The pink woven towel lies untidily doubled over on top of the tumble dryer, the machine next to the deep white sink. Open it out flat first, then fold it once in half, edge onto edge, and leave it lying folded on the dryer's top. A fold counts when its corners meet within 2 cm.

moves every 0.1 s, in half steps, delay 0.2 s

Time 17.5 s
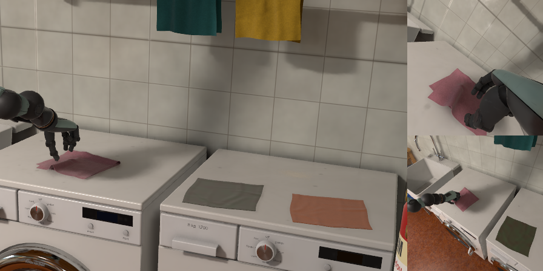C515 R404634675509597522537476590042t515519624i523575625m505575625r489540567l473537560e328560606

hold
hold
hold
hold
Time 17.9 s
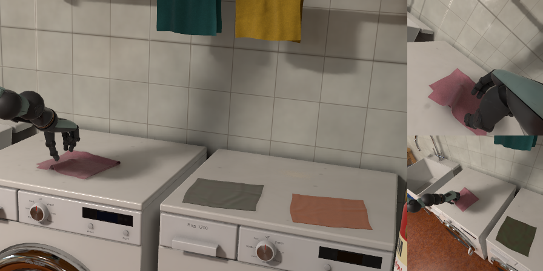C515 R404634675510597523537476590042t515519624i523575625m505575625r489540567l473537560e328560605

Re495506516
Re491508530
Re490510537
R500498500e488510558
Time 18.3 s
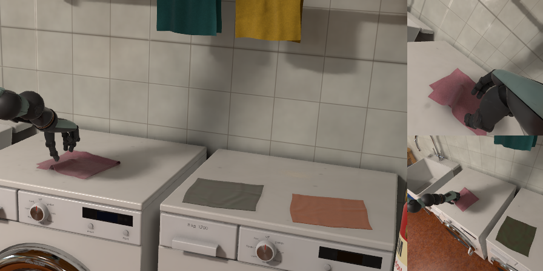C515 R404634675510597523537476590042t515519624i523575625m505575625r489540567l473537560e327561607

Re490512559
Re495512546
Re497514529
hold
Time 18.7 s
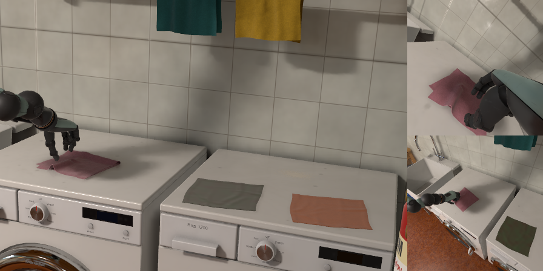C515 R404633675510597522537475590042t515519624i523575625m505575625r489540567l473537560e324564619

Re499512503
R501502502e499514503
Re497518504
hold
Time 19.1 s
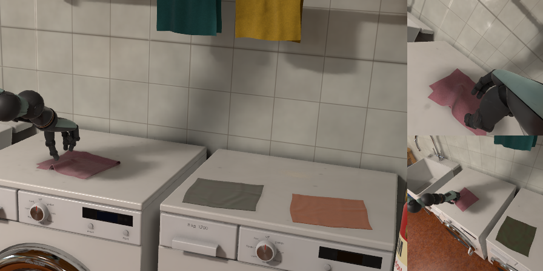C515 R404634675510597522537476590042t515519624i523575625m505575625r489540567l473537560e324566621

hold
hold
hold
hold
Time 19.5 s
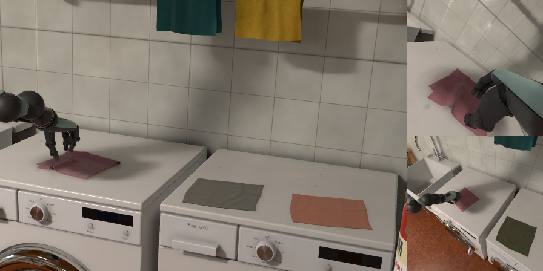C515 R404634675510597522537476590042t515519624i523575625m505575625r489540567l473537560e324567621

B495502500
B483508500
B470514500
B462518500
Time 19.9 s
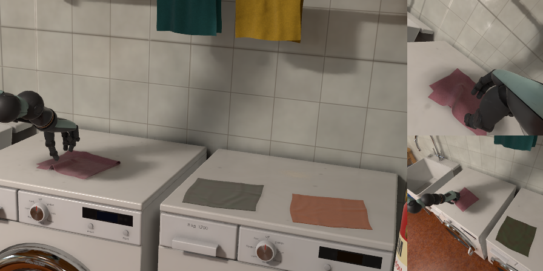C515 R402634673510597522537476590042t515519624i523575625m505575625r489540567l473537560e322567619

B462517500
B472513500
B487506500
hold
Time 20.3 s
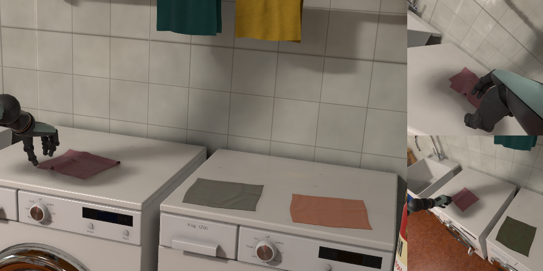C515 R390634660510597522537476590042t515519624i523575625m505575625r489540567l473537560e310567606

hold
hold
hold
hold
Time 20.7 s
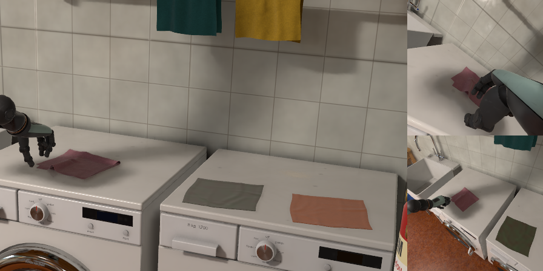C515 R390634660510597522537476590042t515519624i523575625m505575625r489540567l473537560e310567606

R503508505503502501500e507504458
R506514511507502501500e517510417
R507516510507502501500e529510397
R507514514506502499500e540508391
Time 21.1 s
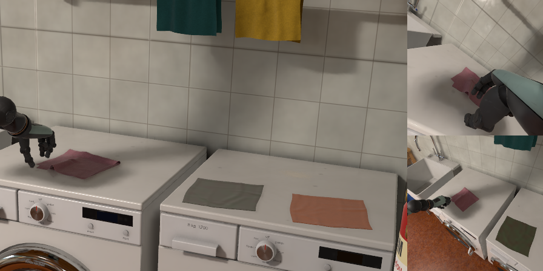C515 R391636661509596526538473588042t515519624i523575625m505575625r489540567l473537560e312568597

R507512514505502497500e553508394
R507510517507502496500e565508403
R506510520507500496500e574508412
R506508520508500494500e582508423
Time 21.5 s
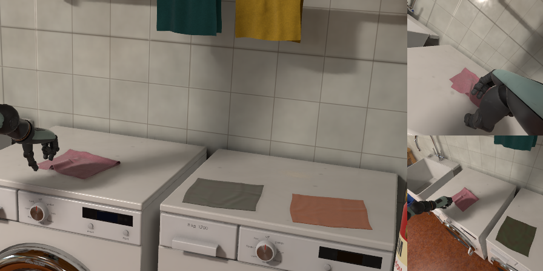C515 R392638665510595530538468587042t515519624i523575625m505575625r489540567l473537560e324570574

R505504522510500493500e585508438
R501504524510498493500e590508448
R502502526509498491500
R505508527506498495500
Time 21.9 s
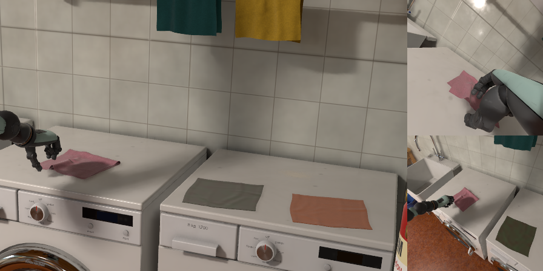C515 R393639670514592536536461585042t515519624i523575625m505575625r489540567l473537560e343572560

R509520529504500498500
R509524531
R512518528
R511510526
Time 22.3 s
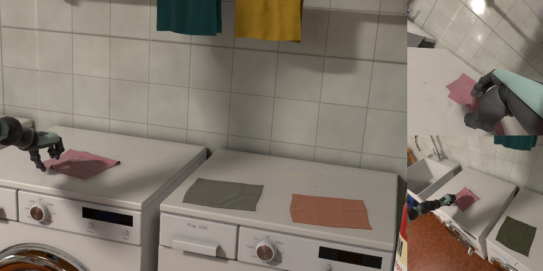C515 R395643677516591539535458584042t515519624i523575625m505575625r489540567l473537560e353576561

R510504524
R507502517
Rt500499501
hold
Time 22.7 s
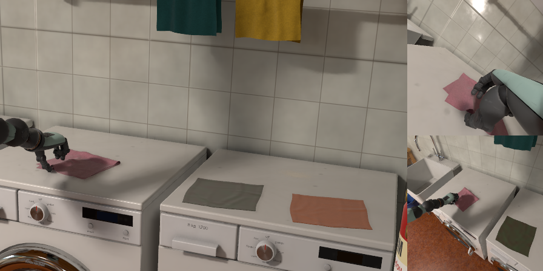C515 R397644682516591539535458584041t515519624i523575625m505575625r489540567l473537560e354578566

hold
Rt500502500i500497500m500497500
Rt500504500i500498500m500498500r500500499l500500499
Rt500509498i500496499m500496499r500500497l500500497
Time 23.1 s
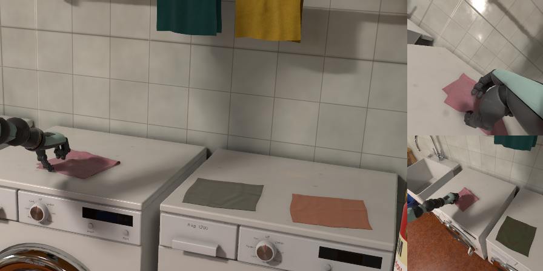C515 R397644682516591539535458584040t515520624i523575625m505575625r489540567l473537560e354578566

Rt501512498i500494499m500495499
Rt500498500i500499500m500499500r500500501l500500501
Rt500495501i500502501m500501501
Rt499495501i500500501m500499501
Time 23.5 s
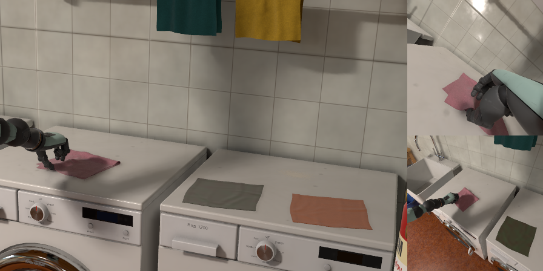C515 R397644682516591539535458584025t516529623i522569625m505570624r489540564l473537558e354578566

Rt500503500i500499500m500499500r500500499l500501500
Rt500500501m500499500r500499500l500501500
Rt500501500i500498500m500499500r500499500l500500499
Rt500505499i500496499m500497499r500500499l500500499
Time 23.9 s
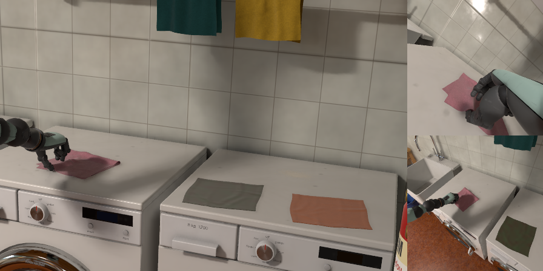C515 R397644682516591539535458584030t515525624i523570625m505570625r489540566l473538559e354578566

Rt500502500i500497500m500497500r500501500l500499500
Rt500502500i500499500m500499500
Rt500505499i500498500m500498500r500500499l500500499
Rt500499500i500501500m500501500r500500501l500500501
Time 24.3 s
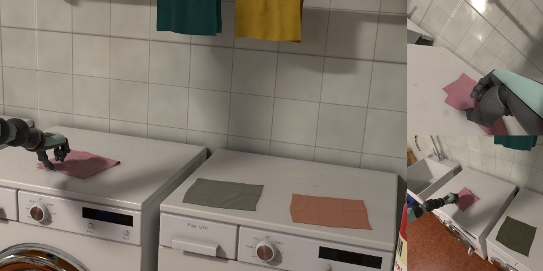C515 R397644682516591539535458584024t515528624i522567625m505567625r489540566l473537559e354578566

Rt500502500i500499500m500498500r500499500l500501500
Rt500498501m500499501r500500501l500500501
hold
Rt500503500i500498500m500499500
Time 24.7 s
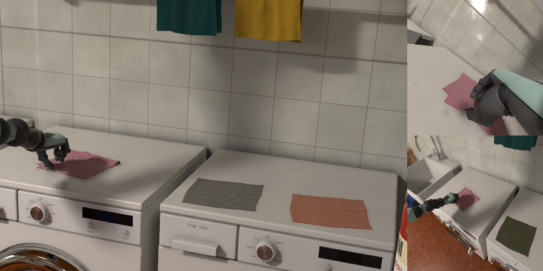C515 R397644682516591539535458584022t515530624i522566625m505566625r489540566l473538559e354578566

Rt500501500i500499500m500498500
Rt500501500i500501500m500498499
Rt500505499i500498500m500496499r500500499l500500499
Rt500501500i500499500m500498500r500500501l500499500
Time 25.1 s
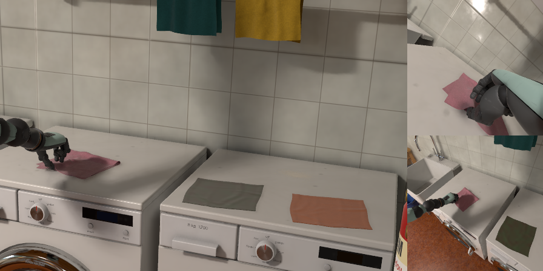C515 R397644682516591539535458584019t515531624i522565625m505564625r489540566l473538560e354578566

Rt500502500i500496500m500497500r500500501l500500501
Ri500499500m500501500r500500501l500500501
Rt500505499i500498499m500498499r500500498l500501499
Rt500501500i500498500m500499500r500500499l500500499
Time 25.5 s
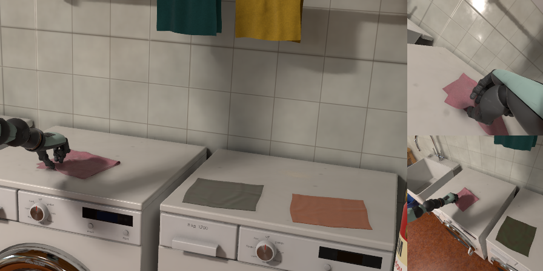C515 R397644682516591539535458584014t515533624i522562625m505562625r489540567l473537560e354578566

Rt500501500i500499500m500499500
Rt500504499i500498500m500498500r500500499l500500499
Rt500499501i500499501m500499501r500500501l500500501
Rt500501501i500497501m500497501l500500501
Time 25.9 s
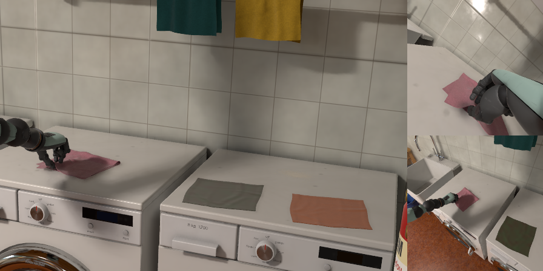C515 R397644682516591539535458584010t515536624i522561625m505560625r489540565l473538559e354578566

Rt500501500i500499500m500499500r500500501l500500501
Rt500501500i500498500m500498500
Rt500503499i500497499m500498499
Rt500507498i500495499m500496499r500500497l500500498
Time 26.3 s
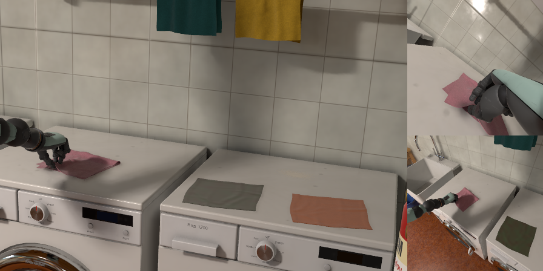C515 R397644682516591539535458584006t515537624i521559626m505558625r489540566l473538560e354578566

Rt501508497i500495498m500496498
Rt501508497i500496498m500496498r500500497l500500497
Rt501506498i500496499r500500497
Rr500500497l500500498
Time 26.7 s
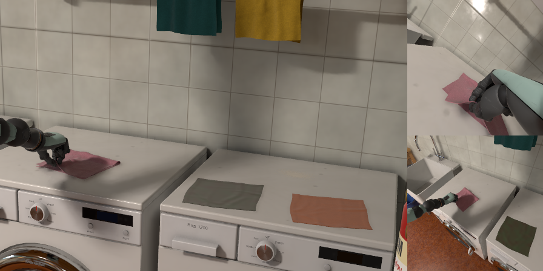C515 R397644682516591539535458584000t515542622i521555624m505554623r489540563l473538557e354578566

Rr500500497l500500498
Rr500500497l500500498
Rt501506498l500500498
Rr500501497l500501498
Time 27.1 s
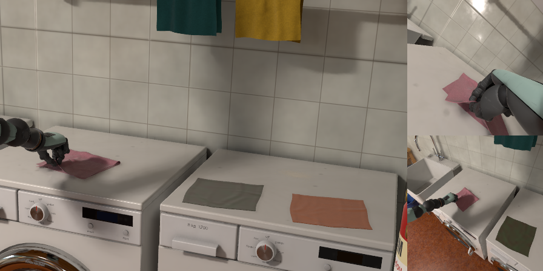C515 R397644682516591539535458584000t515542622i521555625m505554623r489540560l473538555e354578566

Rl500501498
Rl500501498
Rr500501499l500501498
Rr500502499
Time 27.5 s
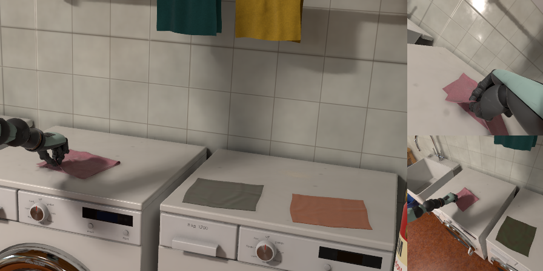C515 R397644682516591539535458584000t515543622i521555625m505554623r488541557l473539552e354578566

R502500499l500501499
hold
hold
hold
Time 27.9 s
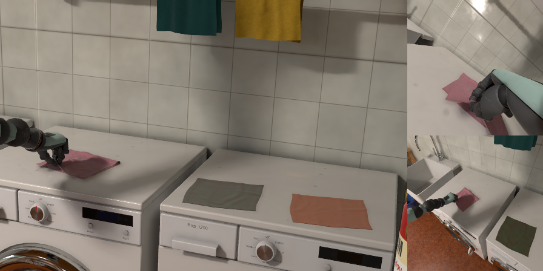C515 R397644681516591539535458584000t515543622i521555625m505554623r488543556l472540551e353578566

hold
R503484505
R506464512498500501500
R511452521496500500500
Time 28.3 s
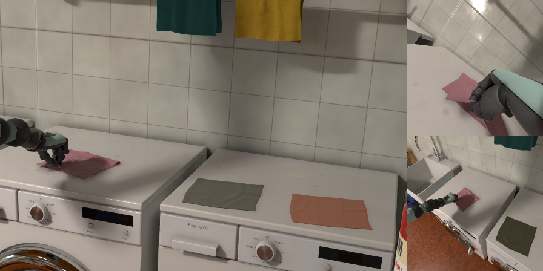C515 R398642682516591539535458584000t515543622i521555625m505554623r488543556l472540551e353578566

R516450530494502501500
R522448538495502503500
R527448547493502504500
R531448556491502505500
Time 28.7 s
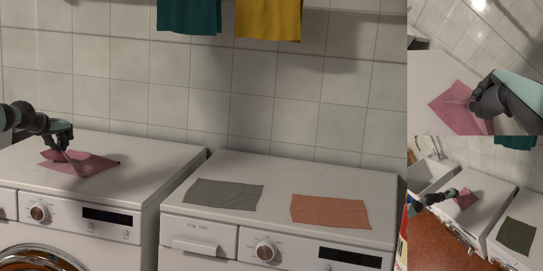C515 R402630689515593535537462585000t515543622i521555625m505554623r488543556l472540551e355580570

R534450566491502505500
R540458572488502504500
R543466579487502505500
R546474584488504506500
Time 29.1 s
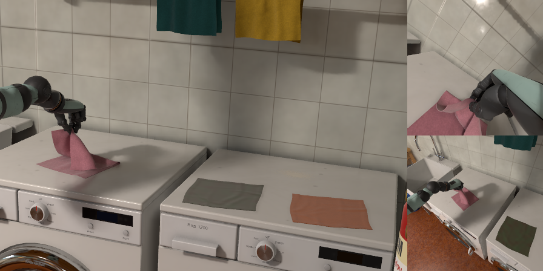C515 R408622702513595528539469587000t515543622i521555625m505553623r488543556l472540551e361586587

R548482588488504506500
R549494589486504507500
R548506588486504507500
R546516584487504505500
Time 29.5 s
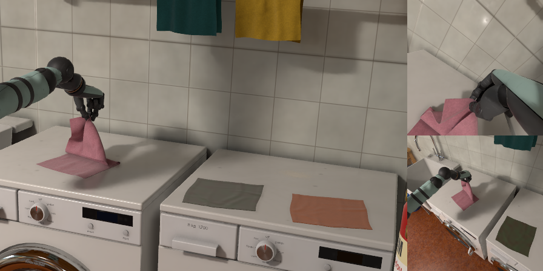C515 R420618723507598516543482588000t515543622i521555625m505553623r488543556l472540551e373587612

R544524581487504505500
R541532574489502506500m500498500
R537538566491502505500
R532544558493502504500
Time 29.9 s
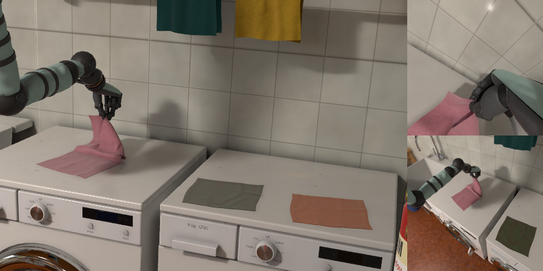C515 R428623739504600508545491589000t515543622i521555625m505553623r488543556l472540551e383582634

R529544550493502504500i500495498
R522548538495502503500t501506498
R517548532496502502500
R510546520
